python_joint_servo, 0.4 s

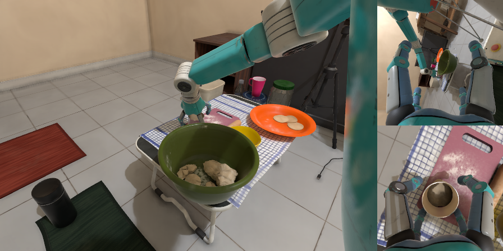R joints 52 53 -57 58 43 -59 -130, 562 -533 304, 17 -39 -90, -91 28 -29, 88, tips 0 -51 123, 51 0 123, 0 51 123, -51 0 123. L joints 70 68 -88 116 -8 39 124, 330 90 553, -32 -93 -18, -85 36 -37, 126, tips 0 73 123, 73 0 123, 0 -73 123, -73 0 123. Torso joints 99. Head -46 34. Camera 145 -63 697, 58 -59 -56, -72 -70 0
right.servo_j([0.915, 0.932, -0.987, 1.019, 0.751, -1.024, -2.275])
right.gripper.move(0.088)
right.move_thumb(0.000, -0.051, 0.123)
right.move_index(0.051, 0.000, 0.123)
right.move_middle(0.000, 0.051, 0.123)
right.move_ring(-0.051, 0.000, 0.123)
left.servo_j([1.215, 1.189, -1.532, 2.031, -0.143, 0.672, 2.157])
left.gripper.move(0.126)
left.move_thumb(0.000, 0.073, 0.123)
left.move_index(0.073, 0.000, 0.123)
left.move_middle(0.000, -0.073, 0.123)
left.move_ring(-0.073, 0.000, 0.123)
torso.move(0.099)
head.move(-0.799, 0.596)

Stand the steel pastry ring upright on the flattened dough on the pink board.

right.servo_j([0.911, 0.963, -0.982, 1.081, 0.752, -1.056, -2.256])
right.gripper.move(0.089)
right.move_middle(0.000, 0.052, 0.123)
right.move_ring(-0.052, 0.000, 0.123)
head.move(-0.801, 0.596)
